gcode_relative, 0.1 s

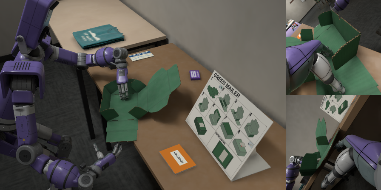R 404 -297 757, 4 99 14, 100 -4 0, 96, tips 15 -12 123, 21 106 124, 4 107 125, -13 107 122. L 526 79 798, 5 2 -100, 12 99 2, 96, tips 15 12 123, 21 -106 124, 4 -106 125, -13 -107 121. Base. Camera 475 -1444 1818, 9 82 -57, 99 -15 -7

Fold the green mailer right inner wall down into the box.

T1 G91 G1 X3.1 Y-0.7 Z4.0
